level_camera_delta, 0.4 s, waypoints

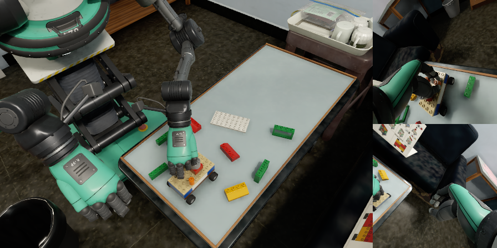R -168 439 199, 0 100 0, 77 0 -64, 9, tips 15 35 124, 23 59 126, 6 59 125, -10 40 66, -21 39 60. L -72 609 364, -1 100 2, -1 -2 100, 8, tips 14 -34 124, 24 -57 125, 6 -57 125, -10 -43 56, -22 -42 51. Camera 699, -6 76 65, 100 8 0

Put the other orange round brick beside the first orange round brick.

R500500500500500500501t500500500i500500500m500500500r500500499l500500500 L497500504500500500492t501490497i499505498m500504498r500500500l500500500
